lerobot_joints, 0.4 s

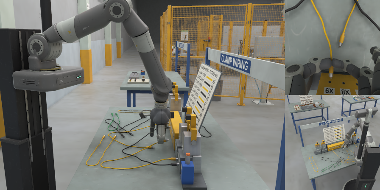R joints -8 60 18 100 -44 30 -72, 549 201 898, -1 0 -100, -43 90 0, 0, tips 0 -14 158, 30 101 174, 0 7 160, -30 94 176. Torso joints 969. Base. Camera 933 -948 1409, -37 90 -22, 92 38 0
{"j1.pos": -7.6, "j2.pos": 59.9, "j3.pos": 17.9, "j4.pos": 100.5, "j5.pos": -44.4, "j6.pos": 30.2, "j7.pos": -72.2, "grip.pos": 0, "thumb_x.pos": 0.0, "thumb_y.pos": -13.7, "thumb_z.pos": 158.0, "index_x.pos": 30.3, "index_y.pos": 101.0, "index_z.pos": 173.5, "middle_x.pos": 0.0, "middle_y.pos": 7.3, "middle_z.pos": 160.2, "ring_x.pos": -30.3, "ring_y.pos": 94.4, "ring_z.pos": 176.1, "t1.pos": 969.3, "forward.pos": 0.0, "left.pos": 0.0, "turn_left.pos": 0.0}

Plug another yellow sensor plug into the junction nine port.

{"j1.pos": -8.0, "j2.pos": 60.4, "j3.pos": 17.6, "j4.pos": 100.0, "j5.pos": -44.6, "j6.pos": 29.6, "j7.pos": -71.7, "grip.pos": 0, "thumb_x.pos": 0.0, "thumb_y.pos": -9.4, "thumb_z.pos": 154.9, "index_x.pos": 30.3, "index_y.pos": 95.0, "index_z.pos": 176.5, "middle_x.pos": 0.0, "middle_y.pos": 0.1, "middle_z.pos": 155.9, "ring_x.pos": -30.3, "ring_y.pos": 94.5, "ring_z.pos": 176.1, "t1.pos": 969.4, "forward.pos": 0.0, "left.pos": 0.0, "turn_left.pos": 0.0}
